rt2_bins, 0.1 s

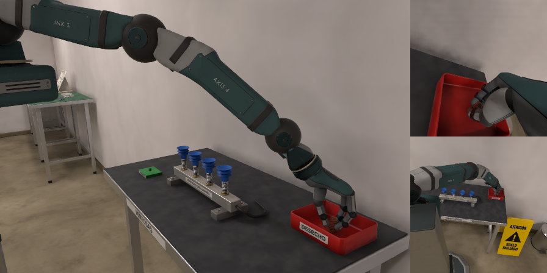R 503 -588 29, 0 0 -100, 59 -81 0, 8, tips 16 35 124, 22 58 126, 4 57 126. Base. Camera -183 -871 415, 69 68 -24, 69 -72 -4

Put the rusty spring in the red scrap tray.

0 128 128 128 128 128 128 230 128 125 128 128 130 128 128 130 128 128 128 128
